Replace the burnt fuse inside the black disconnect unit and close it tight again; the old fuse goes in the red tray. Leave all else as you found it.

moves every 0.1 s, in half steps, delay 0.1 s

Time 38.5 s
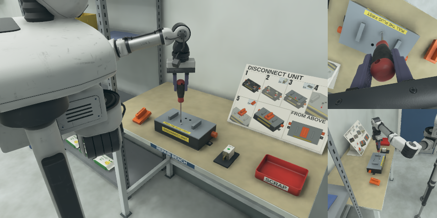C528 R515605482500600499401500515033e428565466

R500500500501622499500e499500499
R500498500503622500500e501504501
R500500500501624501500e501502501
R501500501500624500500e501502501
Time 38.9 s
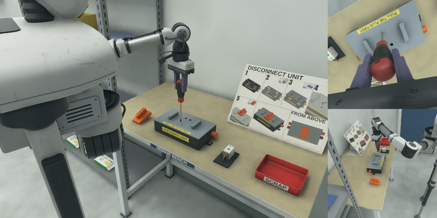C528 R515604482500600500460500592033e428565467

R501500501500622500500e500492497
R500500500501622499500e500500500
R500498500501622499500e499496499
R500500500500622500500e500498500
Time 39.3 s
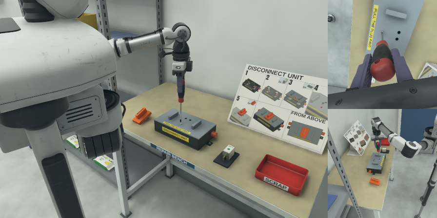C528 R515604482500600500547500588033e428565466

R500500500501622501500e503506503
R501500499501624499500e500500500
R501500499501624499500e501504501
R500498500500622500500e500492497
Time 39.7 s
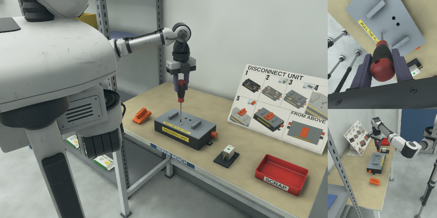C528 R515604482500600500596500529033e429565467

R501500499500622500500e501496499
R500500500500614500500
R500500500501574499500
R500500500500528500500e499506501
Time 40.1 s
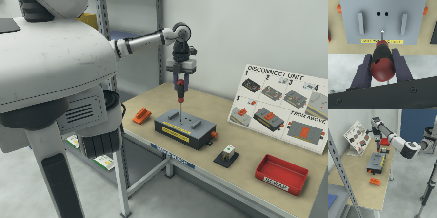C528 R515605482500600500584500446033e429568467

hold
R500498500500500500500
hold
R499502501
R500516500
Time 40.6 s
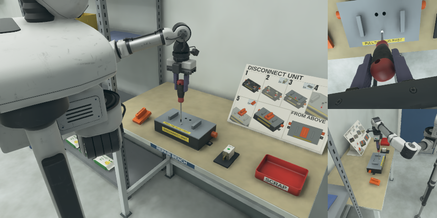C528 R515604482500600500583500444033e429567467

R501528499500492500500
R501520499500450500500e499496499
R501510501499406501500e496478493
R501510501499382501500e495468488
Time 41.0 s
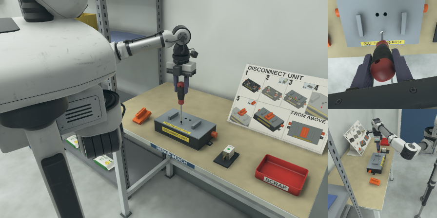C528 R515607482500600500594500465033e428566467

R501510501499376501500e496466487
R501510501499376501500e496466487
R500510503499376501500e498464486
R500510503499376501500e497486494
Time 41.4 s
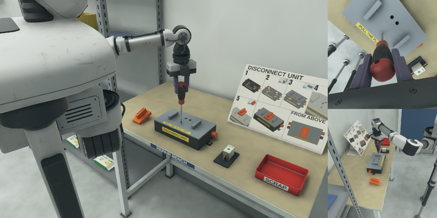C528 R516607482500600500591500541033e428560465

R499508501499376501500e499498499
R499506501499376501500e500508503
R499508501499376501500
R499506501499376501500e499498499
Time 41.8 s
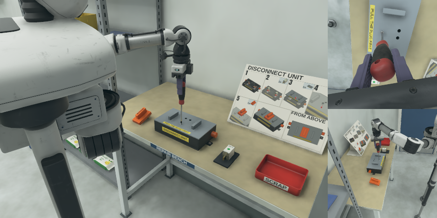C528 R515607482500600500525500597033e428558464

R497506500499376501500e499504501
R497508500499376501500e499504501
R497508500499376501500e500500500
R499508499499376501500e500494497
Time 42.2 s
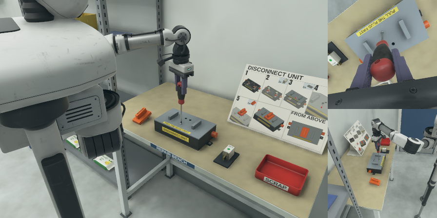C528 R515607482501600500431501573033e427558463

R499508499497376503500e501504501
R499508499497376503500e501500501
R499508499497376503500e501508504
R499508499499376501500e500500500
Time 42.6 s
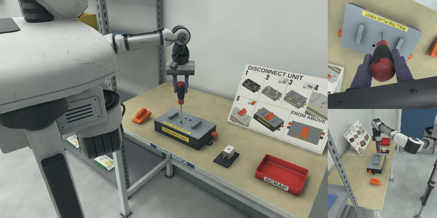C528 R515607482501600500400501492033e427557463

R500508497499376501500e503508503
R500508497497376503500
R501506499497384503500
R501494499497424500500
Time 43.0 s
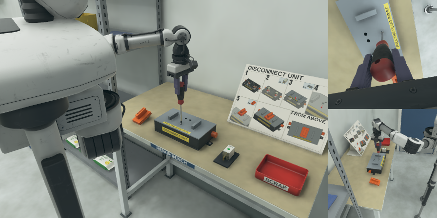C528 R515607482500600501436501424033e427557463

R499484499499478501500
R499482499499544501500e501506504
R499490501500596500500e501526513
R500498503500618500500e502538517
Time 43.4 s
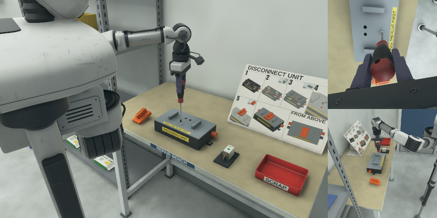C528 R515605482500600500451500413033e428555462

R499502501500622500500e500528511
R500500500500622500500e503522509
R499498501501622499500
R500500503500622500500e504534513
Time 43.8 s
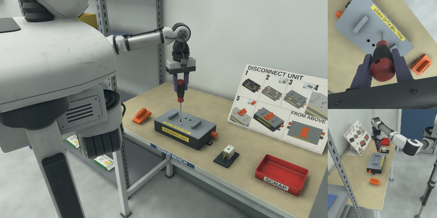C528 R515604482500600500400500493033e428563466

R501502501501622501500e503504503
R503500500503624500500e503498500
R500498500501624499500e501506501
R501500501500622500500e500500500
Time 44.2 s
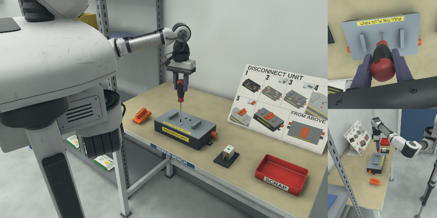C528 R515604482500600500432500574033e429565467

R501500501500622500500e501502501
R503498500500622500500e501492499
R501500499500622500500e501502501
R501500499501622499500e501502501
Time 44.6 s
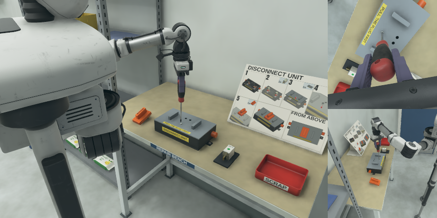C528 R515604483500600499515501599033e429565467

R501500499501624499500e499498499
R500498500503624500500e500500500
R500500497500622500500e500492497
R501500499500622500500e501504501
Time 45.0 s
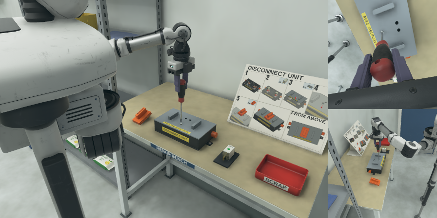C528 R516604482500600500587500550033e429565467

R500500500501622499500e500502500
R499500499501624499500e500500500
R499502499500614500500e500510503
R499514499500572500500
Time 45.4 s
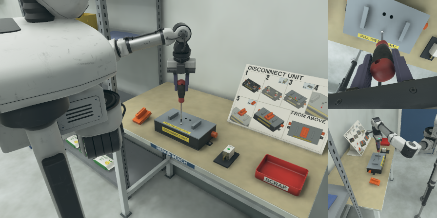C528 R516605482500600500597500474033e429565467

R500526500500520500500
R500518500500456500500e496496498
R501508501499404501500e495474491
R501506501499380501500e498466489
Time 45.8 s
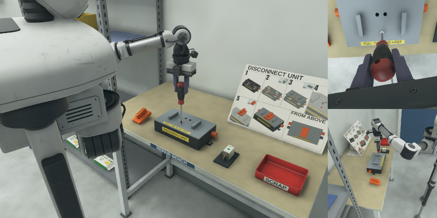C528 R515607482500600500590500456033e429567467

R501506501499376501500
R501506501499376501500
R500506503499376501500
R500506503499374501500e498472489
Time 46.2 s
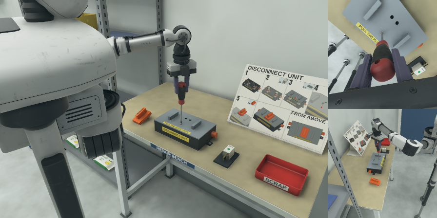C528 R516607482500600500586500551033e428560465

R499506501499374501500e497482491
R499506501500374500500e499492496
R499506501499376501500e499504501
R499506501499376501500e499502501
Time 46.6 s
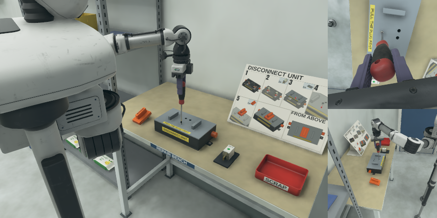C528 R515607482501600500514500599033e428558463

R497506500499374501500e500506503
R497506500499374501500
R497506500499376501500e500494497
R499506499499376501500e501504501
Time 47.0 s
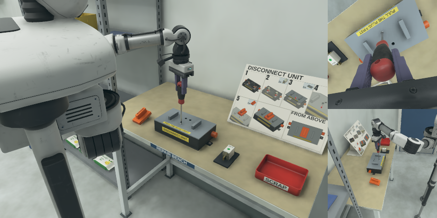C528 R515607482501600500431501573033e427557463

R499506499497374503500
R499506499497374503500e503504503
R499506499499374501500e500506503
R499506499499376501500e501510504
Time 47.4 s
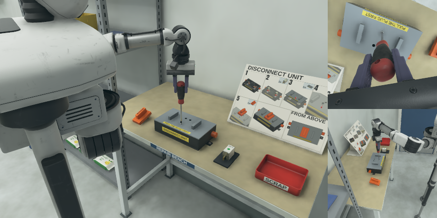C528 R515607482501600500400501502033e427557463

R499506499497376500500
R500506497497376500500e501502501
R501506499499382501500
R501506499497424503500
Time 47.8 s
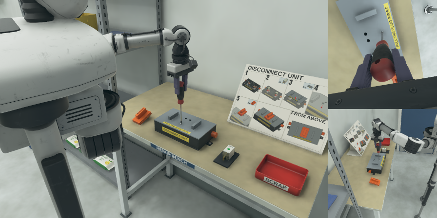C528 R515607482501600501444501417033e427557463

R500508500497470500500
hold
hold
R501494499
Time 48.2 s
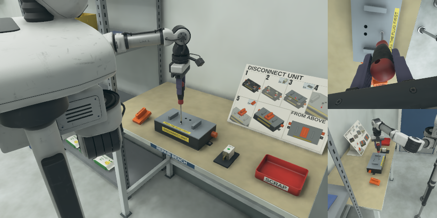C528 R515607482500600500464501407033e427556463

R501482499499506501500
R499480499499548501500
R497490500500596500500e502532514
R499500501500618500500e501538516
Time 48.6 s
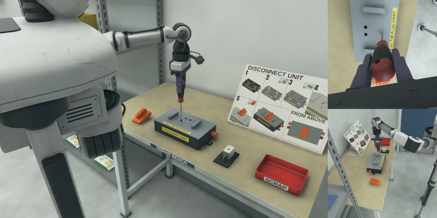C528 R515604482500600500451500413033e428557463

R500500503500622500500
R500500503501622499500e507534513
R500500503501622499500e501504501
R501500501503622500500e503498500
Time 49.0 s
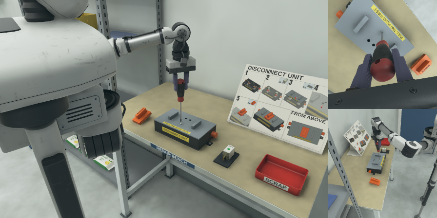C528 R515604482500600499402500482033e428565466

R500498500501622501500e503506503
R500500500501624501500e500500500
R501500501500624500500e501502501
R501500501500622500500e501494499
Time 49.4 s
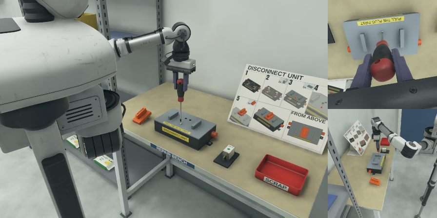C528 R515604483500600500432500574033e429565467

R503500500500622500500e501502501
R503500500501622499500e501494499
R503500500501622499500e500500500
R500498500501622499500e501506501
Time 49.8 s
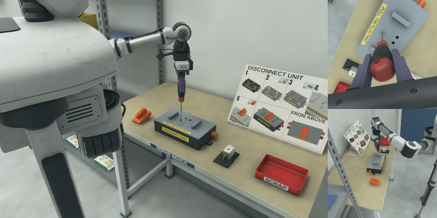C528 R516604483500600499504501600033e429565467

R501498499500624500500e500498500
R501500499501624501500e501502501
R500500497503622500500e500492497
R500500497501622499500e499500499
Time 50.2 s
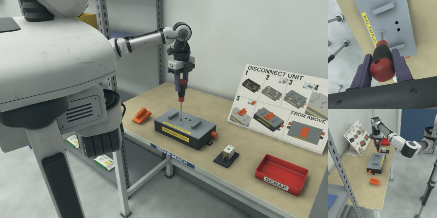C528 R516604482500600500587500550033e429565467

R499498499500622500500e499506501
R499500499500624500500e500500500
R499502499500616500500e499504501
R499514499500572500500
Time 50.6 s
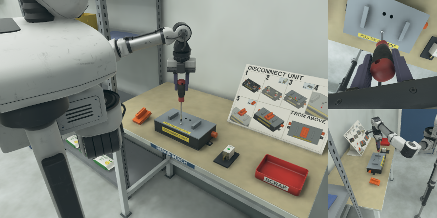C528 R516604482500600500597500474033e429565467

R500526500500520500500
R501520501500456500500e494496497
R501508501500404500500e496472490
R501506501499380501500e498468489
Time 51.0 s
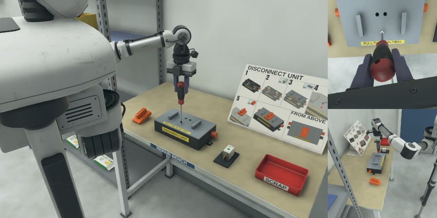C528 R515607482500600500594500465033e428564466

R500504503499376501500
R500504503499376501500
R500504503500374500500
R500504503500374500500
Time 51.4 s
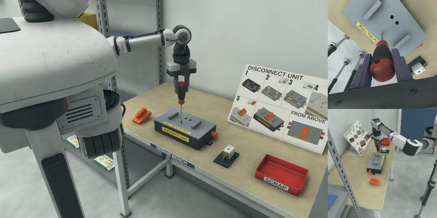C528 R516607482500600499591500541033e428560465

R500504503499376501500e499490496
R499504501499376501500
R499504501500374503500e500500500
R497506500500374503500
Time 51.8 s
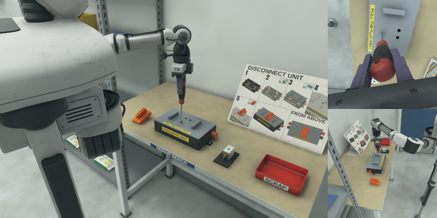C528 R516607482500600499525501597033e428557463

R497504500499376501500e500506503
R496504501499376501500
R497504500499376501500e500508503
R497506500499374501500
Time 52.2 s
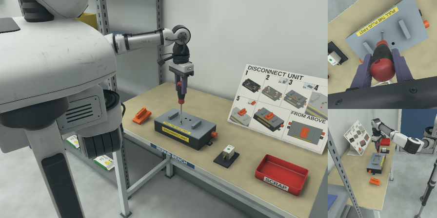C528 R515607482501600500440501580033e427557463

R499506499499374501500e501502501
R499506499497374503500e500498500
R499506499497376503500e503504503
R499506499497376503500e501502501
